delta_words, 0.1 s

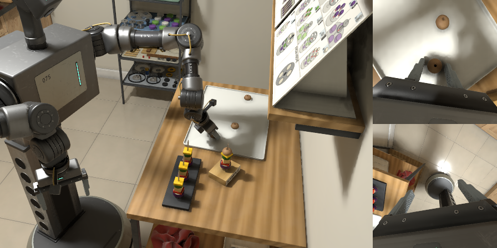R -323 829 667, 0 100 0, -89 0 -45, 110. L 148 1031 1201, 46 84 29, 53 0 -85, 50. Base. Camera 1053, 2 63 77, 100 -3 0

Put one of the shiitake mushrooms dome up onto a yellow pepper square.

R right 0 L right 0 close 40 B500500500
